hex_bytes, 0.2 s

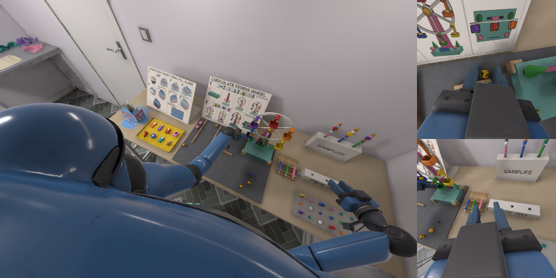R 550 605 163, 9 53 84, 99 0 -11, 33. L 217 792 548, 48 75 46, 68 0 -73, 36. Base. Camera 823, 0 84 55, 100 0 0

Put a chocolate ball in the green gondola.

800800800800800800A70800800800800800800D36800800800
